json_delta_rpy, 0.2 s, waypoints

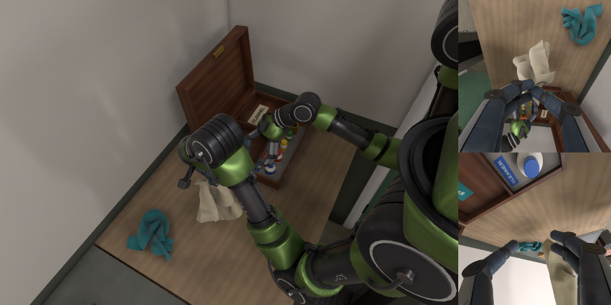R 449 -113 157, 17 59 -78, -93 37 7, 50, tips 0 -34 146, 12 33 147, -12 33 147. L 468 102 327, -3 -20 -98, 100 0 -3, 0, tips 0 3 145, 12 -9 146, -12 -10 145. Base. Camera 190 446 983, 33 -52 -79, -87 -50 -3

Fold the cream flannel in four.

{"right": {"position": {"x": -6.3, "y": -2.2, "z": 2.9}, "rotation": {"roll": -3.7, "pitch": 2.8, "yaw": -1.1}, "thumb": {"thumb_x": 0.0, "thumb_y": -0.3, "thumb_z": 0.0}, "index": {"index_x": 0.0, "index_y": 0.1, "index_z": 0.1}, "middle": {"middle_x": 0.0, "middle_y": 0.2, "middle_z": 0.2}}, "left": {"position": {"x": -11.4, "y": 25.4, "z": -10.6}, "rotation": {"roll": 2.0, "pitch": 0.1, "yaw": 3.5}, "thumb": {"thumb_x": 0.0, "thumb_y": -4.9, "thumb_z": -2.5}, "index": {"index_x": 0.0, "index_y": 5.7, "index_z": -2.2}, "middle": {"middle_x": 0.0, "middle_y": 1.7, "middle_z": -0.4}}, "base": {"forward": 0.0, "left": -0.1, "turn_left": 0.0}}
